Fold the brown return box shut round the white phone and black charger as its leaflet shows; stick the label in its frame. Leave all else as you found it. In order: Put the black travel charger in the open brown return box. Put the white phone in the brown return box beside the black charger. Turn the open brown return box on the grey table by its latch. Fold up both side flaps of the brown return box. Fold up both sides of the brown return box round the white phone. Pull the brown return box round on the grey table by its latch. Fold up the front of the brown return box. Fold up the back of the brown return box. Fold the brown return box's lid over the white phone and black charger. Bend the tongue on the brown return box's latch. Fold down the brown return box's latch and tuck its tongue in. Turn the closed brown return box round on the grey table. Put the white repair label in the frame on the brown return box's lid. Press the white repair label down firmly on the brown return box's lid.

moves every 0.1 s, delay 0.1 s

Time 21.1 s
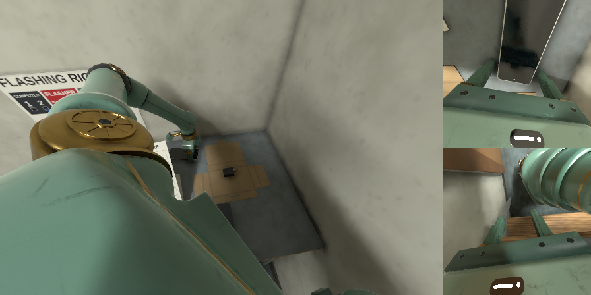C549 R558648241500600502405501470056e556614172 L463660381499600499503501600092e429550349 E553548

hold
L500500500500500500507
L500500500500500500500
L500500500
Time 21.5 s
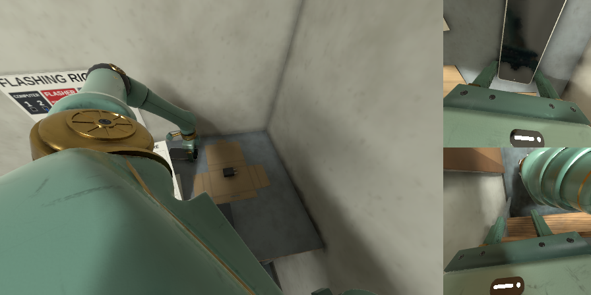C549 R558648241500600502405501470056e556614172 L463660380499600499503501600082e429550349 E553548

hold
hold
L500500500500500500492
hold
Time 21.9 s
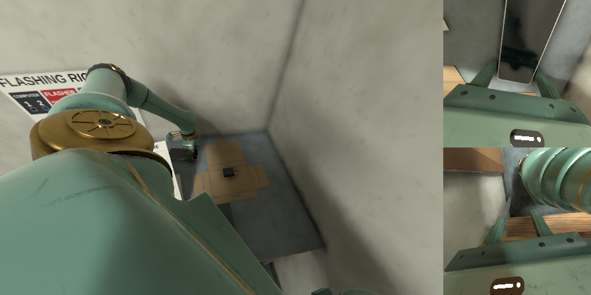C549 R558648241500600502405501470056e556614172 L463660380499600499503501600082e429550349 E553548

hold
hold
L500500500500500500492
L500500499
hold
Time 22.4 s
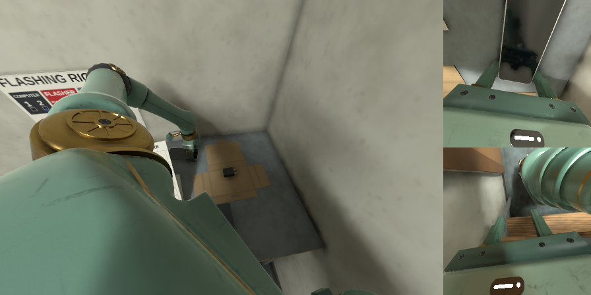C549 R558648241500600502405501470056e556614172 L463660381499600499503501600072e429550349 E553548

hold
L500500499500500500493
L500500499500500500490
hold
L500497500
L500493500
L500489500
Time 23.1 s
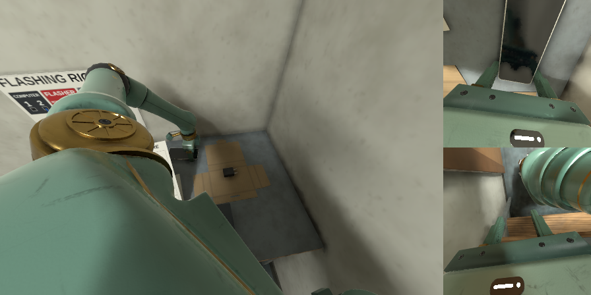C549 R558648241500600502405501470056e556614172 L463659380499600499503501600072e428549349 E553548

L501487500
L501488500
hold
hold
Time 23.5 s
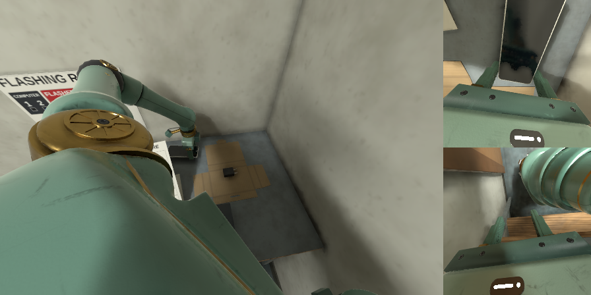C549 R558648241500600502405501470056e556614172 L463655380499600500503500600072e426547348 E553548

hold
hold
hold
L499499500
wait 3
L511484493500499501500
L523471486500497501500
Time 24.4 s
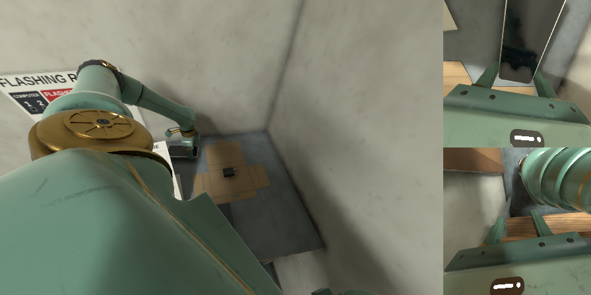C549 R558648241500600502405501470056e556614172 L463655380499600499503501600072e426547348 E553548

L534478479500496500500
L541493474500496500500
L545499472500496500500
L546499472500495500500
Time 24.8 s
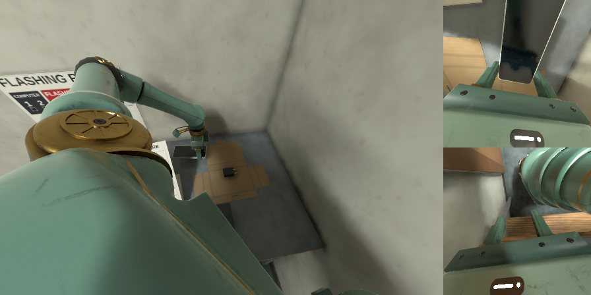C549 R558648241500600502405501470056e556614172 L477647372499600500498500600072e427546349 E553548

L545499472499495500500
L542500473499496500500
L544499473500496500500e533509510
L545498474500495500500e536509509
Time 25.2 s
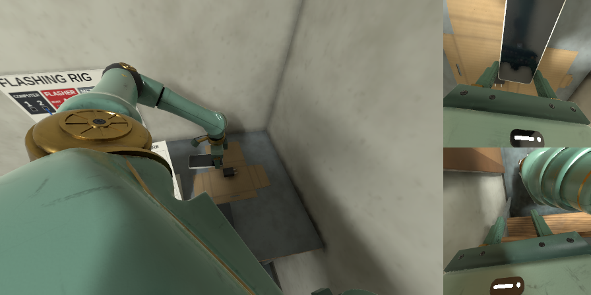C549 R558648241500600502405501470056e556614172 L496648360499600499490501600072e438551353 E553548

L545498475500495500500e539510507
L543500475500496500500e540510505
L538503470500497500500
L531507466500498500500
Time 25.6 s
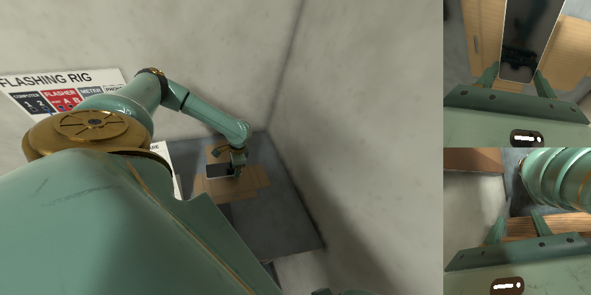C549 R558648241500600502405501470056e556614172 L516648349499600499483501599072e454556356 E553548

L517512477
L504516492
L498515499
L498512501
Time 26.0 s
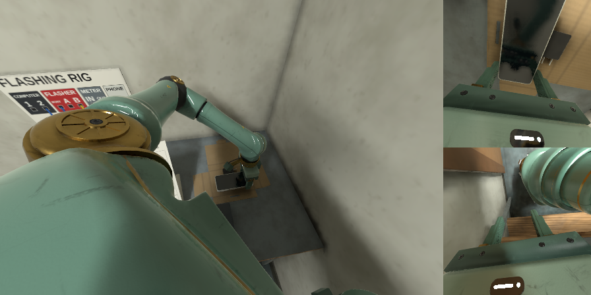C549 R558648241500600502405501470056e556614172 L524653340499600499481501598072e464561355 E553548

L499509500
L499506499
L499504500
L499503500
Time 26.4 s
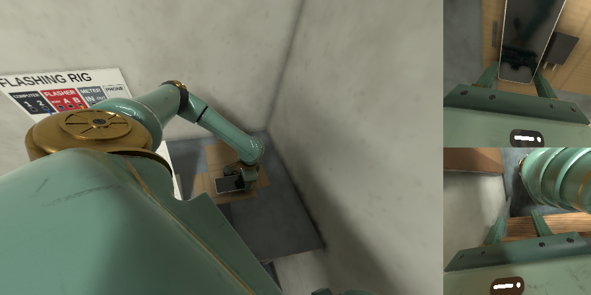C549 R558647241500600502405501470056e556614172 L524657340499600499482501598072e465563355 E553548

L499502500
L500502499500500500508
L500501499
L500500500500500500514
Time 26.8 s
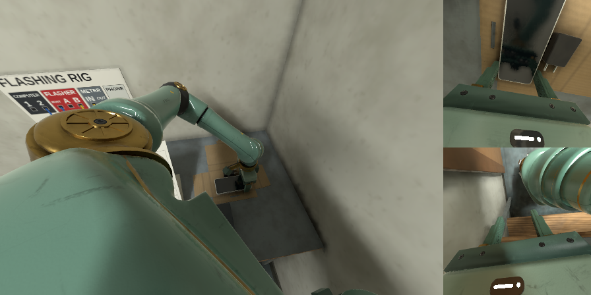C549 R558648241500600502405501470056e556614172 L524659340500600499482501598072e465564354 E553548

L499500500500500500510
hold
hold
L500497500
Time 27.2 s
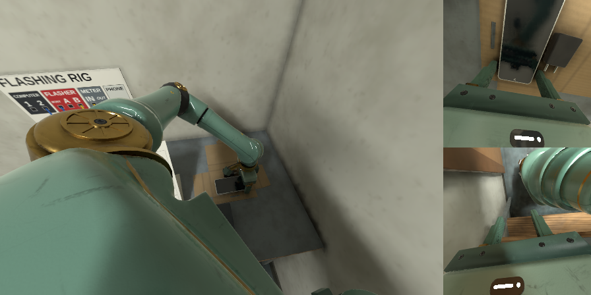C549 R558648241500600502405501470056e556614172 L524659340499600499482501598082e465564354 E553548

L500486499
L500474500
L498466507
L495464515500499500500
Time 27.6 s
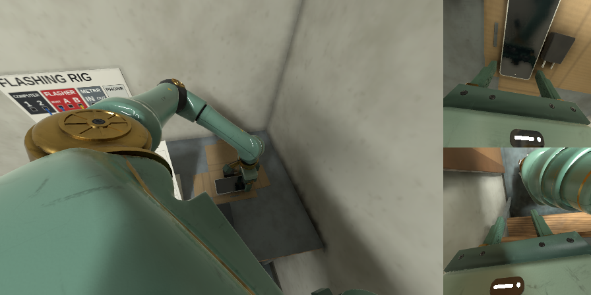C549 R558648241500600502405501470056e556614172 L524653340500600499482501598082e464561355 E553548

L491474526500493499500
L488485536501486497500
L486494541502476495500
L485498542503468493503
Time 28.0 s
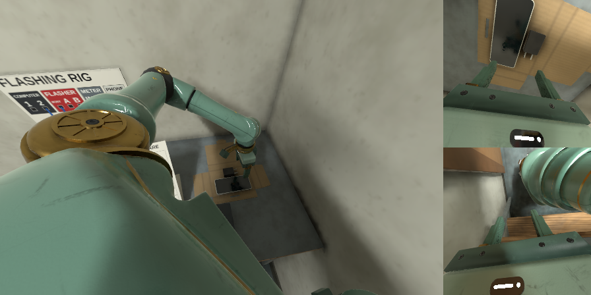C549 R558648241500600502405501470056e556614172 L520642351502600500471501596082e455554356 E553548

L483499544505464492500
L483498544506463493497e481492497
L483498543507463494500
L483498542508463495500
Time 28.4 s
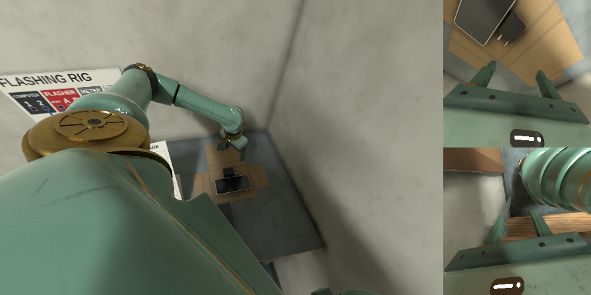C549 R558647241500600502405501470056e556614172 L514642367510599508433501574085e445552355 E553548

L482500543509463496500
L481500544509464497500
L481501544509464498500
L482505541509465500497
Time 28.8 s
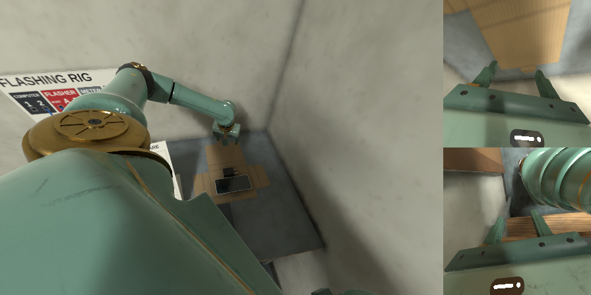C549 R558648241500600502405501470056e556614172 L505642388506596527402501520079e443552355 E553548

L485517533507475501500
L490527523504488500500
L495520512502496500500
L499507503
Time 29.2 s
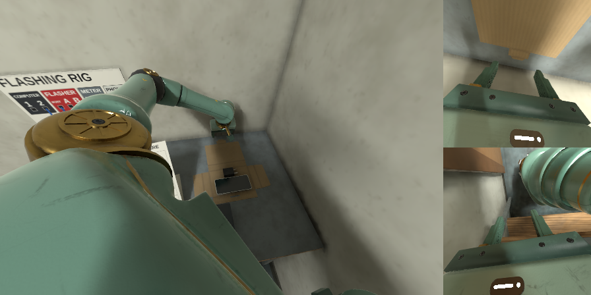C549 R558648241500600502405501470056e556614172 L499648403494593536402501482076e449556355 E553548

hold
hold
hold
hold
